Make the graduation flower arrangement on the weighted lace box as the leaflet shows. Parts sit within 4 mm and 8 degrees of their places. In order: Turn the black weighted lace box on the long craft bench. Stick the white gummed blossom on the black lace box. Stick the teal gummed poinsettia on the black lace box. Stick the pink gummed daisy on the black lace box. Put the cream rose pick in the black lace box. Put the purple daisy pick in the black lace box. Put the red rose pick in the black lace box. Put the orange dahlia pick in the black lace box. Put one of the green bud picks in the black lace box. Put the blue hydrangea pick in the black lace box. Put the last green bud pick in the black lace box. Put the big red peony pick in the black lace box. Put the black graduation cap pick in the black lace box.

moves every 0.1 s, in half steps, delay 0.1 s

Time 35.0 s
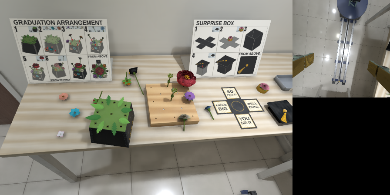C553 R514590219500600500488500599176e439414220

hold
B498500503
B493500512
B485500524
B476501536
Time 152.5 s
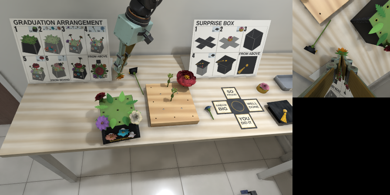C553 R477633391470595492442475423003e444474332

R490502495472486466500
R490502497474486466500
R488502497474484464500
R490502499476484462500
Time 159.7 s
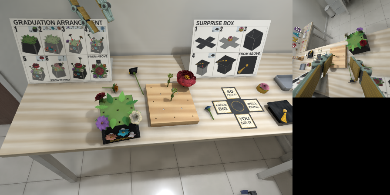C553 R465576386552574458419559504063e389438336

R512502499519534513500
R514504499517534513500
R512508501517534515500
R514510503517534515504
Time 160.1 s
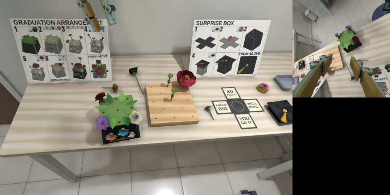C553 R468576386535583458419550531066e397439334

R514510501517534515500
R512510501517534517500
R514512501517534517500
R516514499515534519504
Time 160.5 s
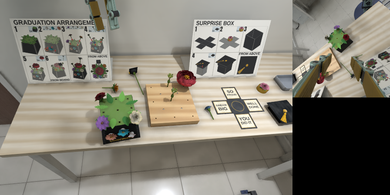C553 R470578387516591461426537556070e406441331

R514518501515534519500
R516522501515534521500
R514524501515534521500
R514524503513534521503
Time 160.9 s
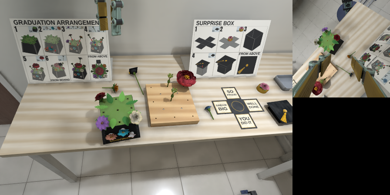C553 R473582387496595469438522575074e417445328

R512528503513534523500
R512532503513534523500
R514536499513532523500
R514540501510532525500
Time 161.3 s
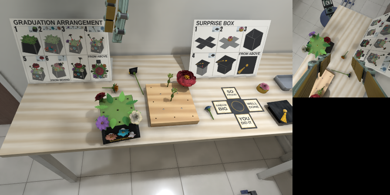C553 R476587388476595480456508589077e429450325

R514542503510534525500
R514550503508532527500
R512570501506528524500
R514596501505524522500
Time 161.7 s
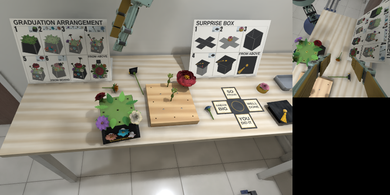C553 R478595389458590493477497597077e442459322

R510614499501516516500
R506618496497506512500
R502620500495502508500
R500620502494500506500
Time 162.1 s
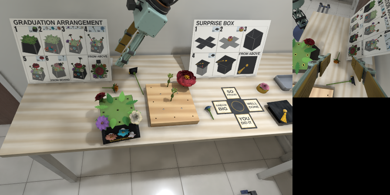C553 R481616389446584498488495599077e454478325

R496612502496500504500
R494604502496500502500
R496582498498500500500
R498558498500500500500
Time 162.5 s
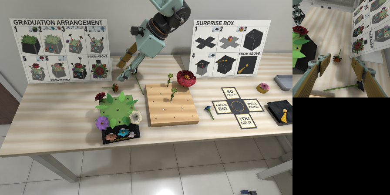C553 R480639389442581494488499599077e460498331

R498528498
R498510498
hold
hold
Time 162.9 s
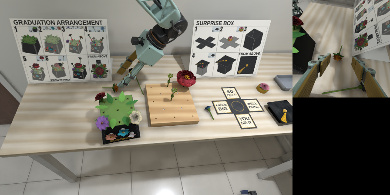C553 R480647389441581494488499599077e462504332

R502508494500506506500
R503514488499512514500
R507522480499518522500
R505522480500520526500
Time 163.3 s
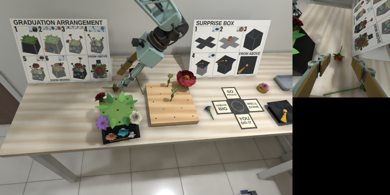C553 R480648388439579496492499600077e464506331

R499526482500518526500
R491530487501514520500
R478532495501508512500
R472532496
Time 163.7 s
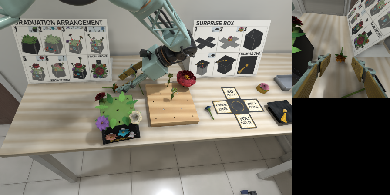C553 R480653384427568503504500600077e472518326

R470530500500502502500
R474524502
R484514501
hold
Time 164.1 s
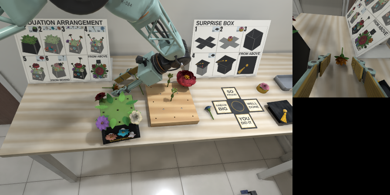C553 R474659384425566505506500600077e471521327

R500500500
R500500500500500498461
hold
hold
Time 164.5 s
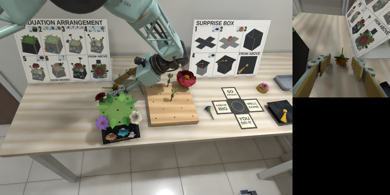C553 R473660384425567505506500600076e471520327

hold
hold
hold
R500498500
R500486502
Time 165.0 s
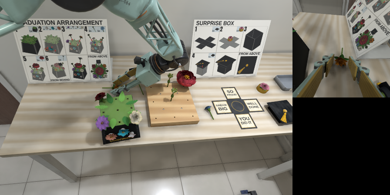C553 R473660384426567505506500600053e471520327

R498472502
R498458502
R498456502
R500460502
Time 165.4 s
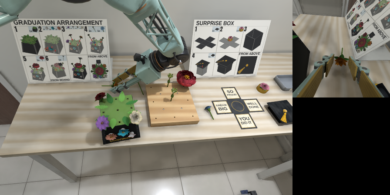C553 R473655384426567505506499600053e470515327

R498472500
R498486498
hold
R502500500500500502500
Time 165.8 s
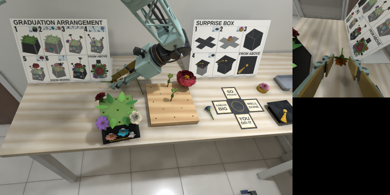C553 R473649385426567505506500600053e469510326

hold
hold
R502490498502496494500
R506478494505490486500
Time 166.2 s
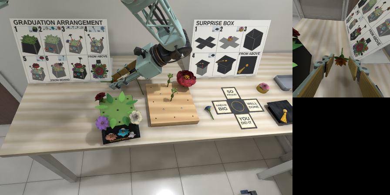C553 R473649385425567505506500600053e469511326

R511464487508484476500
R515456483508480470500
R519450481508478468500
R521448479508476466500
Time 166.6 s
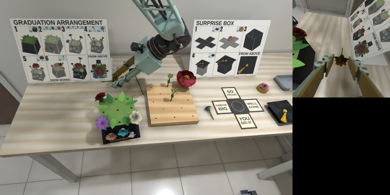C553 R475643382434575503497494600053e465497325

R526450478508476468500
R528448478508474468500
R528450478508474470500
R526452478508474468500
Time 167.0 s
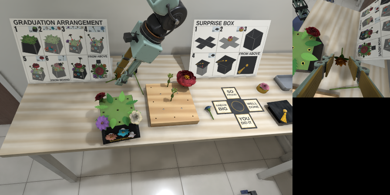C553 R480632378451587500479488597053e456477322

R526454474508474470500
R528458472506472470500
R530462468506472472500
R530466466506472472500
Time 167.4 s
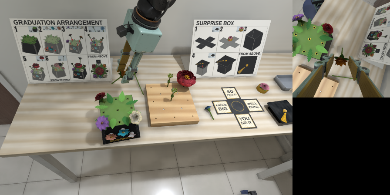C553 R485623373470595499460488591053e448460317

R528470466504470472500
R526478470504470474500
R524484471504468474500
R522490469504468476500
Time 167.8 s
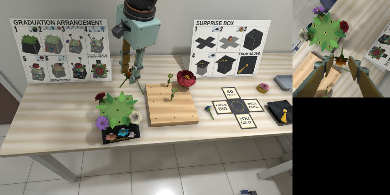C553 R491617366488599500440493580053e441448311

R516496473501470478500
R512506477501472482500
R507508482499478486500
R503506488499484490500
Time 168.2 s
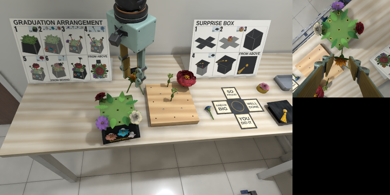C553 R495617360502600502424501565053e437441308

R500502494
hold
hold
hold
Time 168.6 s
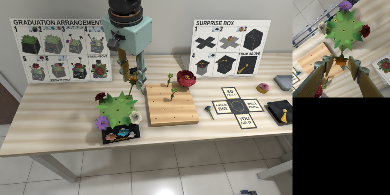C553 R495617359507600502419504559053e435440307

R498510498
R496518496
R494522494
R494518494
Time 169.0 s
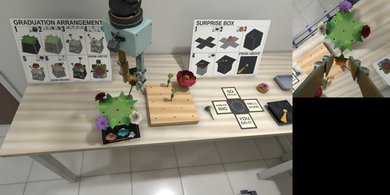C553 R495619358506600501419504559053e436441308

R493518491
R491520491
R491526487
R491528485
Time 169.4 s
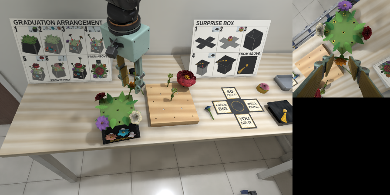C553 R494623357507600501419505559053e437442309

R493528486
R493522488
R495516492
R498508498
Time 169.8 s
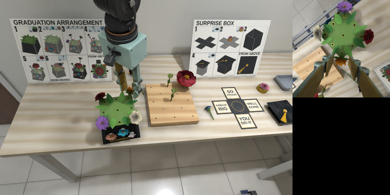C553 R492628354507600501419504559053e438444309

hold
hold
hold
R498504498502500500514
